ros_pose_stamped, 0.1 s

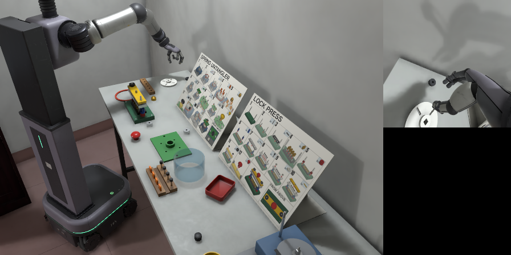R 612 -228 117, -1 -1 -100, 47 -88 1, 42, tips 13 12 104, 20 66 105, 6 67 105, -8 34 55. Base. Camera -770 -1373 887, 66 50 -57, 59 -81 -2
pose: {position: {x: 0.6116, y: -0.2278, z: 0.1171}, orientation: {x: 0.971, y: 0.241, z: -0.004, w: 0.004}}
gripper: {position: 0.0421}
thumb: {thumb_x: 0.0128, thumb_y: 0.0118, thumb_z: 0.1043}
index: {index_x: 0.0201, index_y: 0.0663, index_z: 0.1054}
middle: {middle_x: 0.0056, middle_y: 0.0667, middle_z: 0.1048}
ring: {ring_x: -0.0082, ring_y: 0.0339, ring_z: 0.0551}
base: {forward: 0.0000, left: 0.0000, turn_left: 0.000}

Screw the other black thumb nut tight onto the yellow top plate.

pose: {position: {x: 0.6360, y: -0.2657, z: 0.0890}, orientation: {x: 0.943, y: 0.333, z: 0.000, w: 0.002}}
gripper: {position: 0.0422}
thumb: {thumb_x: 0.0130, thumb_y: 0.0117, thumb_z: 0.1045}
index: {index_x: 0.0201, index_y: 0.0664, index_z: 0.1053}
middle: {middle_x: 0.0056, middle_y: 0.0668, middle_z: 0.1048}
ring: {ring_x: -0.0082, ring_y: 0.0339, ring_z: 0.0552}
base: {forward: -0.0002, left: -0.0001, turn_left: 0.000}
